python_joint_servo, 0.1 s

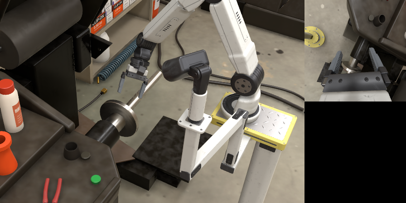R joints -1 24 121 50 46 14, 484 108 1015, 0 55 -83, 79 51 34, 68. Camera -111 1168 2028, 33 -68 -65, -88 -47 5
arm.servo_j([-0.009, 0.415, 2.119, 0.869, 0.811, 0.240])
arm.gripper.move(0.068)

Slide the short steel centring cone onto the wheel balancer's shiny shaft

arm.servo_j([-0.037, 0.471, 2.128, 1.071, 0.783, 0.212])
